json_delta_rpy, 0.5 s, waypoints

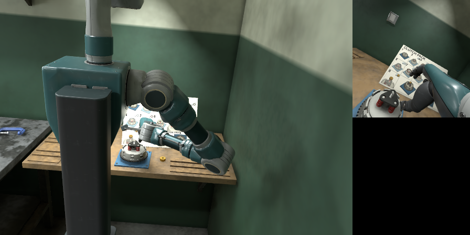R 500 -83 158, 55 19 -81, 83 0 56, 73, tips 15 5 124, 23 92 127, 6 93 125, -10 40 66, -22 39 60. Base. Camera -720 -205 757, 92 -3 -38, 0 -100 9

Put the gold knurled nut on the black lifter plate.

{"arm": {"position": {"x": 0.9, "y": -95.9, "z": -43.2}, "rotation": {"roll": -9.8, "pitch": 23.8, "yaw": -5.4}, "grip": 0.48, "thumb": {"thumb_x": -0.1, "thumb_y": 12.3, "thumb_z": 0.0}, "index": {"index_x": 0.0, "index_y": -16.0, "index_z": -0.9}, "middle": {"middle_x": 0.0, "middle_y": -16.8, "middle_z": 0.1}, "ring": {"ring_x": -0.1, "ring_y": 0.0, "ring_z": -0.5}, "little": {"little_x": 0.8, "little_y": 0.2, "little_z": -0.5}}, "base": {"forward": 0.2, "left": -0.1, "turn_left": 0.0}}
